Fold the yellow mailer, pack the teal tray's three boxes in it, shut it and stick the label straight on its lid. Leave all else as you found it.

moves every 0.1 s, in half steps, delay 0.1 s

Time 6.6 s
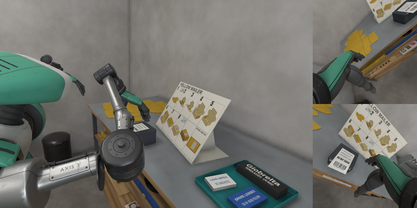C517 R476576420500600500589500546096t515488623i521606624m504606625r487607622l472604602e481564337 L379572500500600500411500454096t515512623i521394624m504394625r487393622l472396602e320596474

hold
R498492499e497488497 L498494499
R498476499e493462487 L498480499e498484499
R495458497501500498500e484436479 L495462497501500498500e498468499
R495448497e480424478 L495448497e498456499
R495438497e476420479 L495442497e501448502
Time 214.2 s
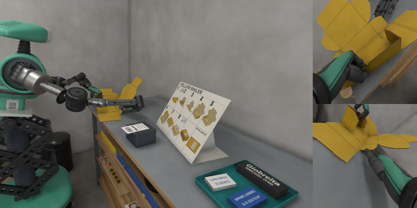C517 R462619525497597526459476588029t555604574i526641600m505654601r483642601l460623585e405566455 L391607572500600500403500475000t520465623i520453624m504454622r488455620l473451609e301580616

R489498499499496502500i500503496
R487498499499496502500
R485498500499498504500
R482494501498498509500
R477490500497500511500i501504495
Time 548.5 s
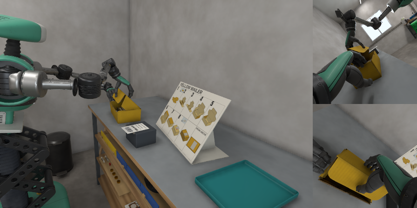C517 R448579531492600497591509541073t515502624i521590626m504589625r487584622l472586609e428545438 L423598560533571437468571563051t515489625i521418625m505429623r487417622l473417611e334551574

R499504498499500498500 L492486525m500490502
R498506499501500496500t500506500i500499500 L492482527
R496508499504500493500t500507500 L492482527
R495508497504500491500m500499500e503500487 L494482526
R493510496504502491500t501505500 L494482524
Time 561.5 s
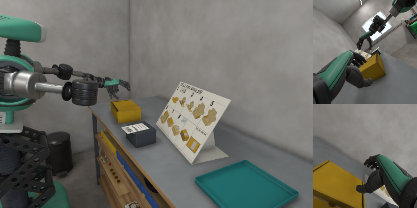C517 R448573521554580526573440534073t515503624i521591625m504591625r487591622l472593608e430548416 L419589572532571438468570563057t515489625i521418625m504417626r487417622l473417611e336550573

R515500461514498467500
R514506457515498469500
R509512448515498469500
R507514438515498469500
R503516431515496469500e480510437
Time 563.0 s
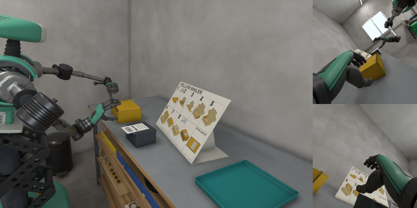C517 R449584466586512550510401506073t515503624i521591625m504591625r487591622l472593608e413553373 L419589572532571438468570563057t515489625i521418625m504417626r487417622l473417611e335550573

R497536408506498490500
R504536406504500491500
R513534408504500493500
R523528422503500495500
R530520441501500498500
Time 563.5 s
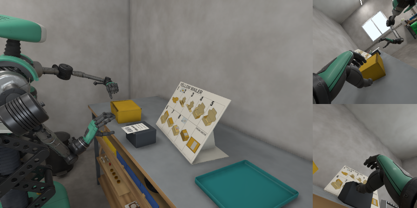C517 R449594442585502552501400501073t515503624i521591625m504591625r487591622l472593608e406552366 L419589572533571438468570563057t515489625i521418625m504417626r487417622l473417611e335550573

R529514459
R524508471
R512504484
hold
R500500500
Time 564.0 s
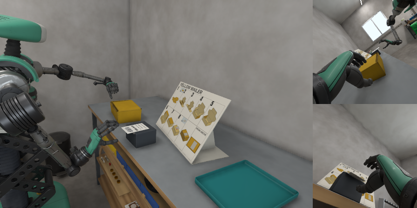C517 R455597432585500552500400500073t515503624i521591625m504591625r487591622l472593608e405551364 L419589572532571438468570563057t515489625i521418625m504417626r487417622l473417611e335550573

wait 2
Rt500498500i500502500r500499500
Rt500494501i501507501m500504501r500484497l501492502
Rt500489500i502512500m501510501r501457479l504468499
Rt500488499i502512499m502513501r502454459l507448478
Rt500491498m502511499r503469450l505457455
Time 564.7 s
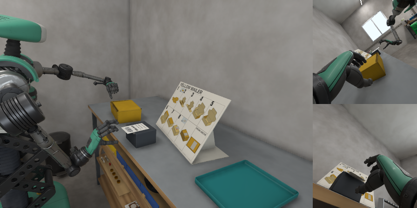C517 R455597432585500552500400500090t515494625i523601626m505598626r487559610l475570610e405551364 L419589572532571438468570563057t515489625i521418625m504417626r487417622l473417611e335550573

Rm501506499r502490466l503480457
Rl500500475
Rr500501497l500502491
Rr500500499
Rr500500499
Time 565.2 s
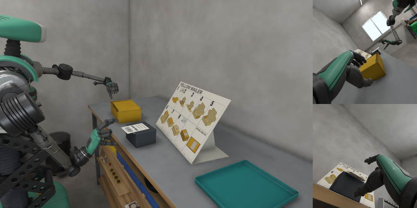C517 R455597432585500552500400500096t515488623i523604625m506606625r490541567l478539561e405551364 L419589572532571438468570563057t515489625i521418625m504417626r487417622l473417611e335550573

Rl501500499
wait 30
Rt500502501i501500500m500499500
R502498499t500511501i500494500m500494500
R507500502t500517501i500489500m500488500
R510500506i500489500m500488500
R510500508t500512500i500489500m500488500
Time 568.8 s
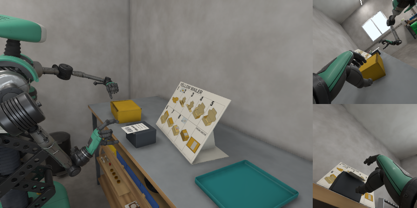C517 R456597432585500552500400500080t515501624i524595625m506597625r490540566l479539560e405551365 L419589572532571438468570563057t515489625i521418625m504417626r487417622l473417611e335550573

R515500509t500512500i500488500m500488500
R519500510t500513500i500489500m500488500
R520500511t500512500i500489500m500488500
R518500512t500510500i500488500m500488500
R517498510t500508500i500489500m500488500
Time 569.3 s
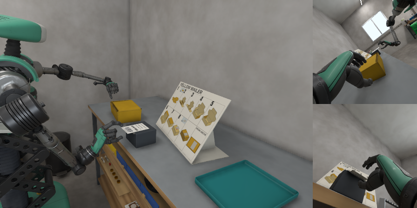C517 R460597435585500552500400500045t515519624i524578626m506579625r490540566l479539560e406552366 L419589572532571438468570563057t515489625i521418625m504417626r487417622l473417611e335550573

R519498510t501507499i500495499m500496499r500500499l500500499
R517500510t500498500i500498500m500499500r499500500
R515500509t501500500i500498500m500499500r500500501
R512498505t501514496i499491498m500491498r500500499l500500498
R507498504t500501500i500499500m500499500r501500500l500500501
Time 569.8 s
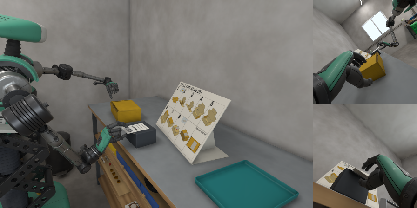C517 R464597437585500552500400500033t515523624i524569625m506572625r490540566l479539559e408554368 L419589572532571438468570563057t515489625i521418625m504417626r487417622l473417611e335550573

Rt500505500i500498500m500498500l501500500
R500500500t499493502i501505501m500503501r500500501l500500501
hold
hold
hold
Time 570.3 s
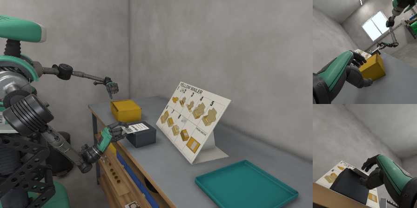C517 R465597438585500552500400500028t515526624i524569625m506569625r490540566l479539560e408554368 L419589572532571438468570563057t515489625i521418625m504417626r487417622l473417611e335550573

hold
Rt500505500i500496500m500496500
hold
Rt500505500i500495500m500496500
Rt500504500i500495500m500496500
Rt500503500i500495500m500496500
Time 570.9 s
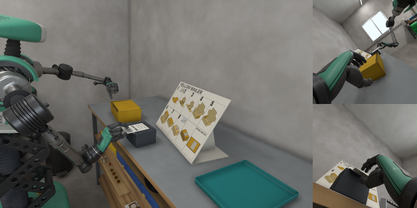C517 R465597438585500552500400500020t515530624i524564625m506565625r490540566l478539560e408554368 L419589572532571438468570563057t515489625i521418625m504417626r487417622l473417611e335550573

Rt500503500i500495500m500496500
Rt500504500i500495500m500496500
Rt500504500i500495500m500496500
Rt500504500i500495500m500496500
Rt500504500i500495500m500496500
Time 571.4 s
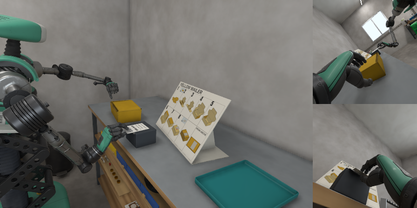C517 R465597438585500552500400500007t515536624i524557625m506559625r490540566l478539560e408554368 L419589572532571438468570563057t515489625i521418625m504417626r487417622l473417611e335550573

Rt500504500i500495500m500496500
Rt500504500i499497500m500496500
Rt500504500i499500499m500496500
Rt500501500i499497499m500500499
Rt501506497i499494498m500498498r500500499l501500499
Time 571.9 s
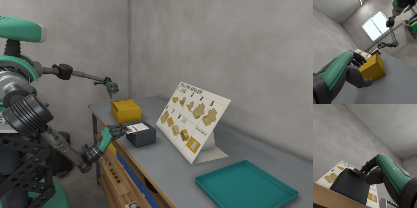C517 R465597438585500552500400500000t515540625i524554626m506554625r490540566l478539560e408554368 L419589572533571438468570563057t515489625i521418625m504417626r487417622l473417611e335550573

Rt501512495i498490497m500495497r500500497l501500497
Rt502515494i497490496m499493497
Rt501514494i497490496r500500497l501500497
Rr500500497l501500497
Rr500500497
Rr500500497l500500498
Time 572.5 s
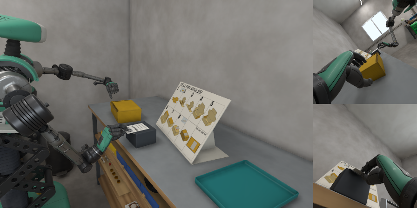C517 R465597438585500552500400500000t515542623i523552626m505553624r490540562l479539556e408554368 L419589572533571438468570563057t515489625i521418625m504417626r487417622l473417611e335550573

Rr500500497l500500498
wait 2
Rr499501498l500501499
R498500499
R497498497
R495496495r500501499l500501499
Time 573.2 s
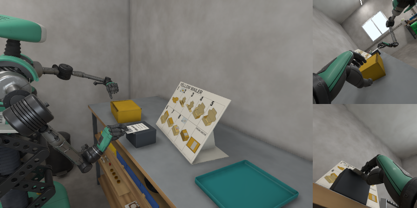C517 R465597438585500552500400500000t515542623i523552626m505553624r490540557l479540552e408554368 L419589572532571438468570563057t515489625i521418625m504417626r487417622l473417611e335550573

R492494494
R490492492
R498498499r500502499l500501499
R498502499
hold
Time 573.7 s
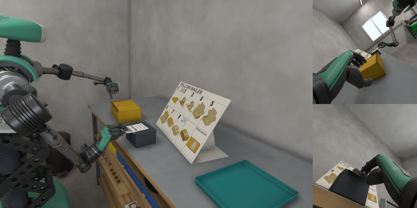C517 R465597437585500552500400500000t515542623i523552626m505553624r490542556l478542551e408553367 L419589572532571438468570563057t515489625i521418625m504417626r487417622l473417611e336550573

hold
hold
hold
R498498501
R498494499
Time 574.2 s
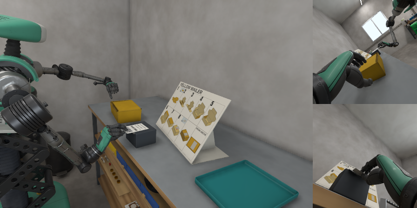C517 R465597437585500552500400500000t515542623i523552626m505553624r490543556l478542550e408553368 L419589572532571438468570563057t515489625i521418625m504417626r487417622l473417611e335550573

R495488497
R493482496
R491478496
R493474498
R496472501
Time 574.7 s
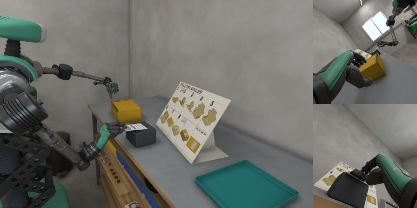C517 R463593437585500552500400500000t515542623i523552625m505553624r490543556l478542550e406551366 L419589572533571438468570563057t515489625i521418625m504417626r487417622l473417611e335550573

R495472503
R493472506
R494472508
R496476507
R497482505
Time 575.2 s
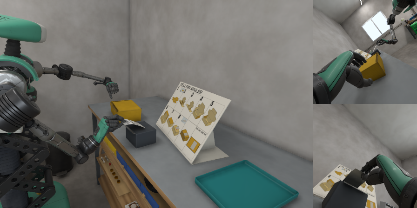C517 R462586438585500552500400500000t515542623i523552625m505553624r490543556l478542550e403548362 L419589572532571438468570563057t515489625i521418625m504417626r487417622l473417611e335550573

R497486505502498499500
R497488505
hold
hold
hold
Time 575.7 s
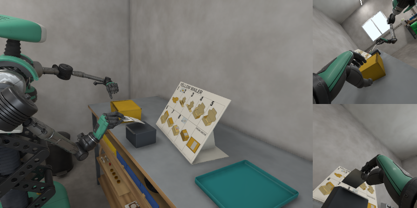C517 R462583439585500553500400500000t515542623i523552625m505553624r490543556l478542550e402547361 L419589572532571438468570563057t515489625i521418625m504417626r487417622l473417611e335550573

hold
hold
R496498509498502501500 L503496497502500501500t500495500i500505500m500506500r500505500l499498498
R495494520 L507492496l499503498
R492490531 L513484493505498503500t500495500i500505500m500506500r500505500l499505498
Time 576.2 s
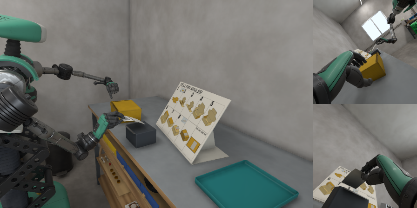C517 R461583440585500552500400500000t515542623i523552625m505553624r490543556l478542550e402547361 L420589572532572438468570564052t515487625i521420625m504420626r487419622l473416610e335549573

R488486540501502502500 L516480490507498504500t500495500i500505500m500504500r500505500l500502499
R484484552499504502500t501513495 L519474487509498504500l500503500
R485484560499504502500 L525472483510498506500t500496499m500502499
R486486566499504502500 L527470483512496507500t501487498i500507499m500504499l500503500
R487488568497504503500 L528472480512496507500t500499500i500501500m499500500
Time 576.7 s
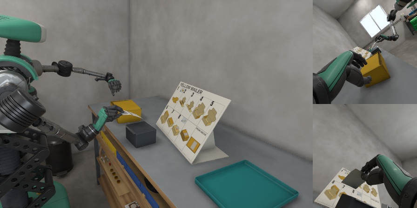C517 R458580453587502550502400501000t515542623i523552625m505553624r490543556l478542550e405549364 L425583569530577444464563568039t515480624i521426625m505426625r487425622l473422609e336544574

R487488569497504505500 L530476480512496507500i500499500
R489486569e535516540 L529478478512498507500m500498500
R491486568499502502500 L530480480512498507500
R490488567499504502500 L528480480512496505500
R488490567499504504500 L527482478512496505500t500501500
